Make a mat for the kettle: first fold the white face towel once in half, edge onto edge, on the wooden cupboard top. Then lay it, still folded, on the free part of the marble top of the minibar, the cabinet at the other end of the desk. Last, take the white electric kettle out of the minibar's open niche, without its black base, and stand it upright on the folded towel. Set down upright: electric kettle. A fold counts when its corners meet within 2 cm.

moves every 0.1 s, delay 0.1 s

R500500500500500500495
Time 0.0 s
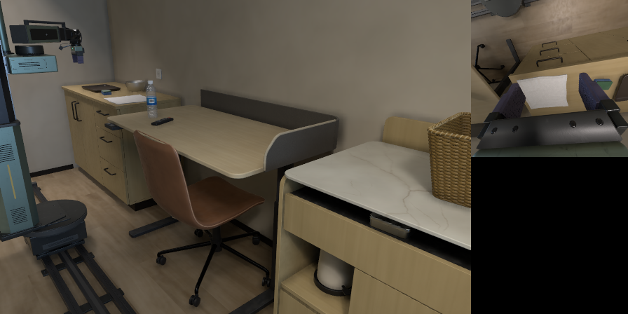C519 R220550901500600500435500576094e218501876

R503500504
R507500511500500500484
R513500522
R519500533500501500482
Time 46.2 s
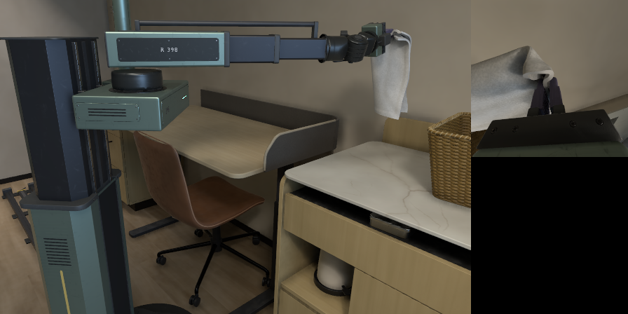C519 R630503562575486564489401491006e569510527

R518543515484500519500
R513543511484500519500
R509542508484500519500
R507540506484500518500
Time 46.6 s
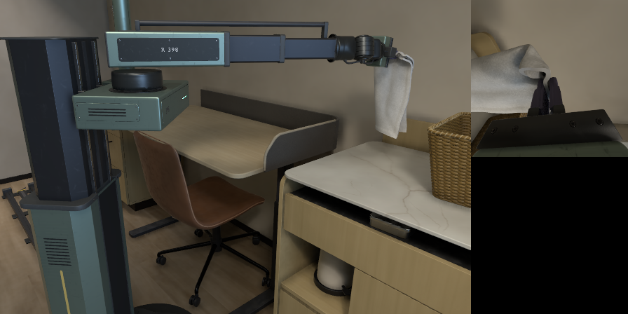C519 R637520568574522563517402514006e577510533

R505534504486500516500
R504527503489500513490
R502519501492500509500
R501512500495501506500
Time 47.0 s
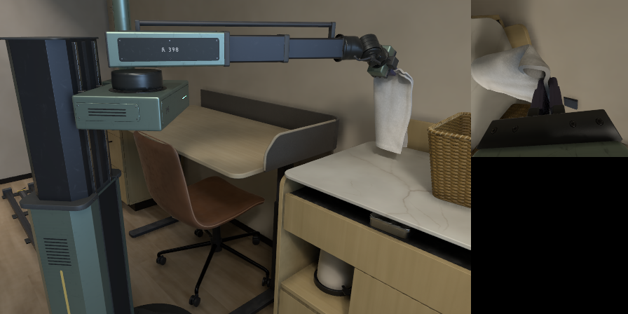C519 R639532570567547557535412530006e582510536

hold
R500502501499500501500
hold
hold
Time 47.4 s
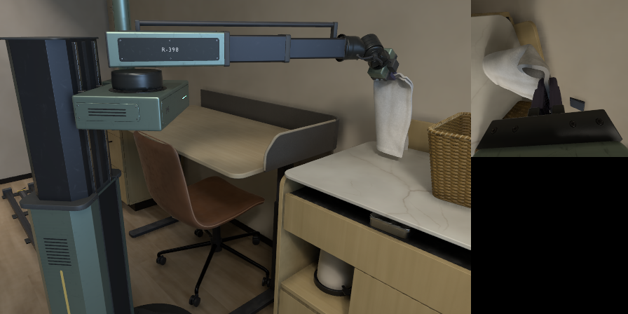C519 R640535570565553555540415534005e583510538

hold
hold
hold
hold
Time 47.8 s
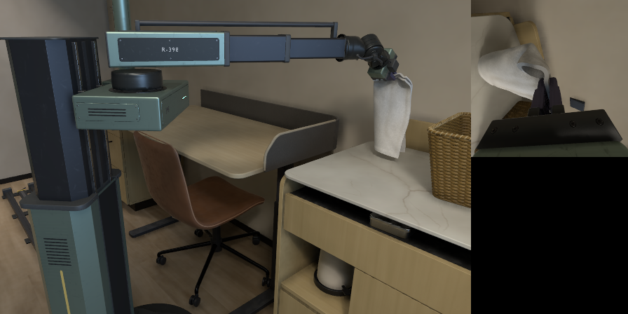C519 R640535570565553555540415534005e583510538

hold
hold
hold
R494505494498499503500
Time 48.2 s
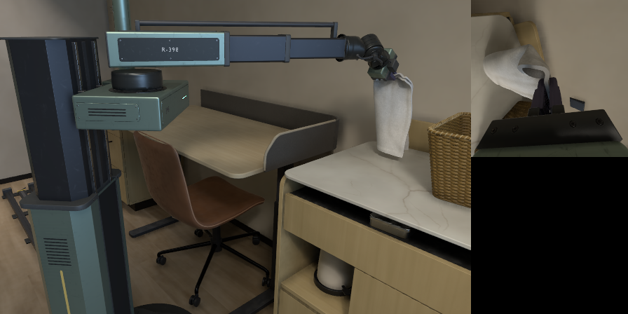C519 R640535570565553555540415534005e583510538

R486511488495499506500
R479516482492500509500
R476520479490500512500
R476523479489500514500
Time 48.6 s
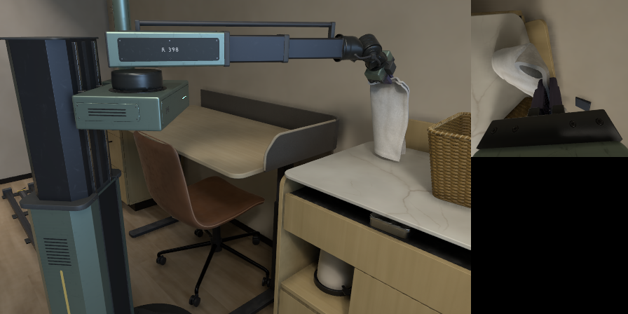C519 R634539565560561551546421540005e580510535

R477523480487500515500
R478522482487500515500
R480520484487500515500
R483518486487500515500
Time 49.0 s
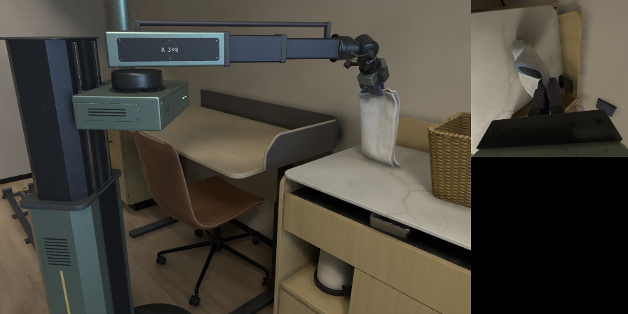C519 R623549555544582537562443553005e577510532

R485516487487500515500
R487514489487500516500
R489511491487500515500
R492509493488500514500
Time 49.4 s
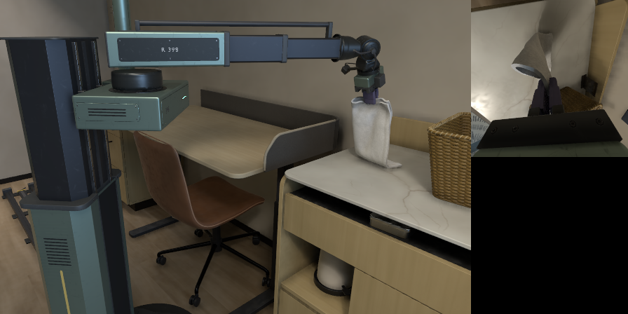C519 R617555550527594523571465561004e579510534

R494506495489500513500
R496504497492500510500
R498502498495500506500
R499501499497500503500
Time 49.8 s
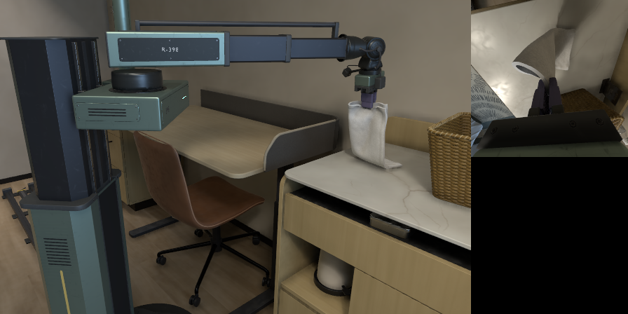C519 R614558548509599508576488564004e585510538

hold
hold
hold
hold
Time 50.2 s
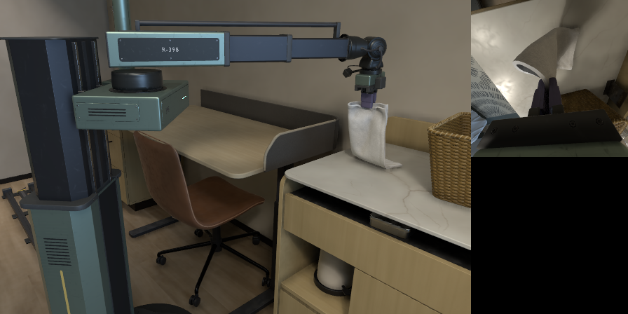C519 R614558547507600505576491565004e586510539

R500503500
R500509500e500509500
R500517500e500516500
R500524500e501521500
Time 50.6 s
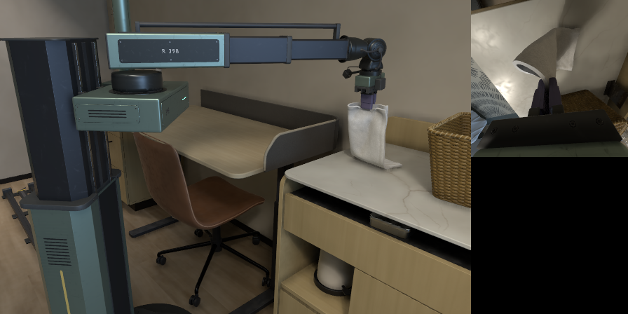C519 R614560547507600505576491565004e586511539

R500529500e501522500
R500528500e501522500
R500528500e501521500
R500528500e500521500
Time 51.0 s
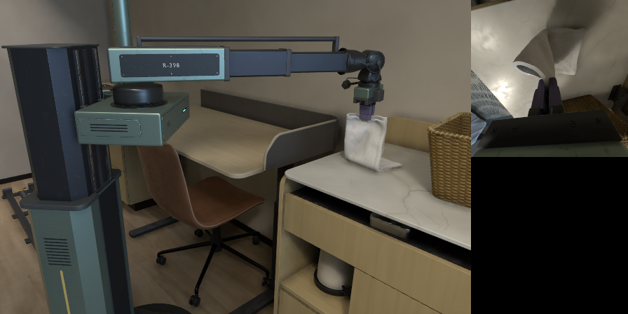C519 R614570547506600505576492565004e586521539

R500528500e500521500
R500525500e500521500
R500518500e500519500
R500509500e500509500
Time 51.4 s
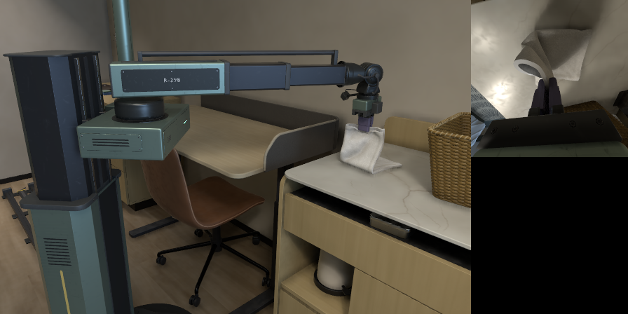C519 R614581547507600505576492565004e586533539

hold
hold
hold
R499500499
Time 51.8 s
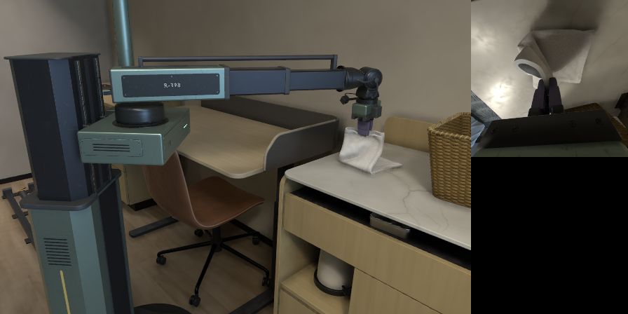C519 R614582547507600505576491565004e586533539

R492500494501500499500
R485499488502500498500
R477498481504500496500
R472498476505500495500
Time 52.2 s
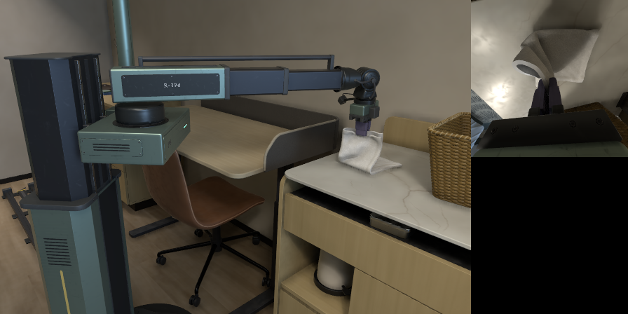C519 R610582545508599507576489564004e582533536

R470498475504500495500
R472498476504500495500
R479499482503500496500
R486499488502500498500
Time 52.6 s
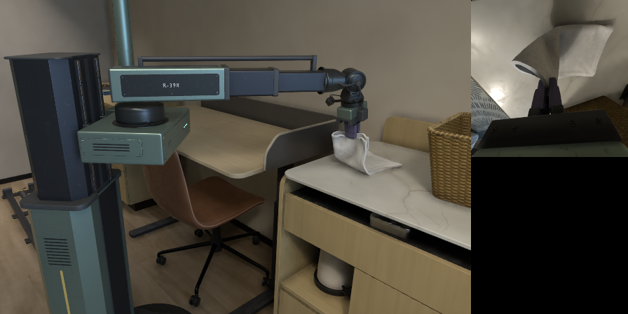C519 R596581533517597515574478563004e562533522

R493500495
hold
hold
hold
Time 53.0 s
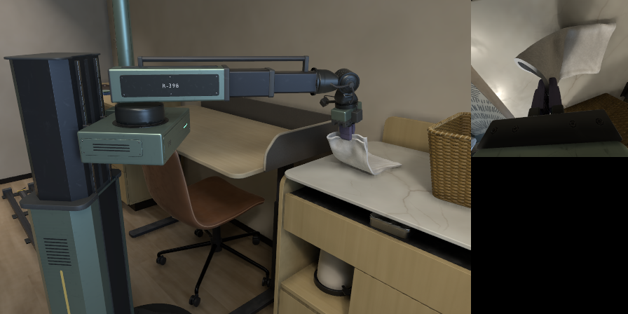C519 R594581531518597516574476563004e560533520

hold
hold
hold
hold
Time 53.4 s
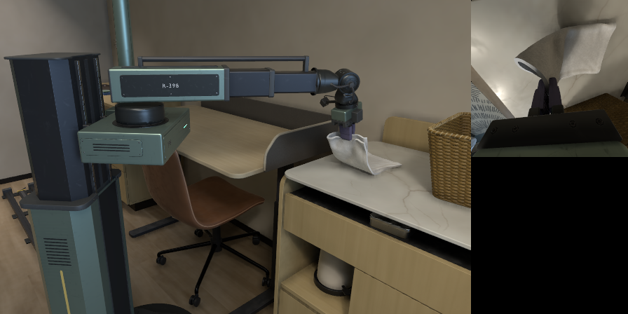C519 R594581531518597516574476563004e560533520

R500504500e499504500
R500511500e499511500
R500519500e499518500
R500525500501500499500e500521500
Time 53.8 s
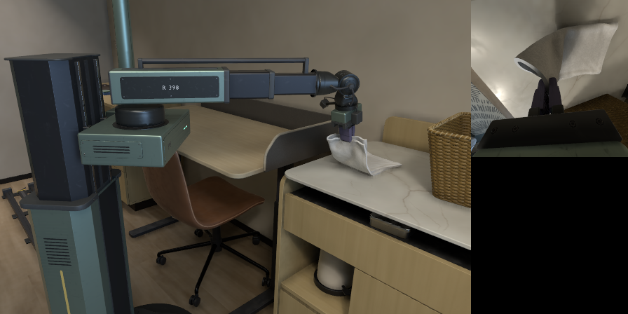C519 R594583531518597516574476563004e560536520

R500529500e501522501
R500528500e501522501
R500528500e501521501
R500528500e501521501
